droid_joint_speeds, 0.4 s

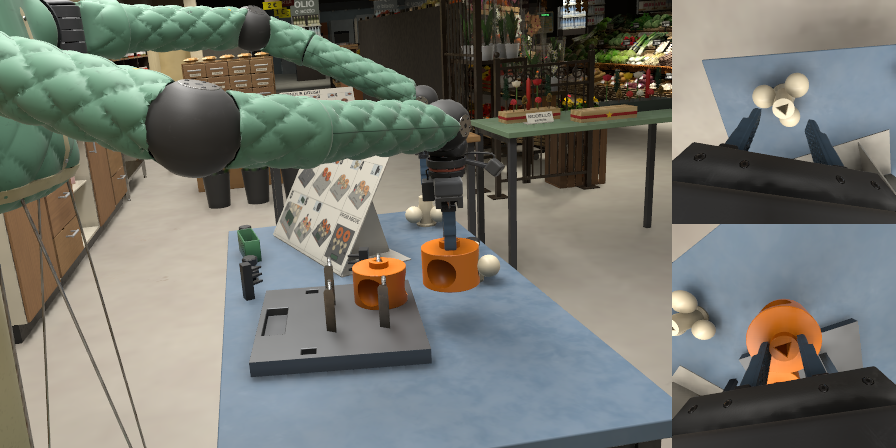R joints 74 17 -87 72 -105 83 -125, 905 25 983, 1 0 -100, 1 -100 0, 37. L joints 91 56 -122 64 105 -62 2, 863 682 956, 0 0 -100, -4 -100 0, 62. Torso joints 860. Base. Camera 870 -1137 1354, -14 95 -27, 99 12 -8

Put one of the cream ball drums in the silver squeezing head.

[0.07, 0.32, 0.05, 0.58, 0.06, 0.17, 0.22, 0.75, -0.01, -0.01, 0.00, -0.01, 0.01, 0.00, -0.01, 0.43, 0.003, 0.000, 0.000, 0.000]
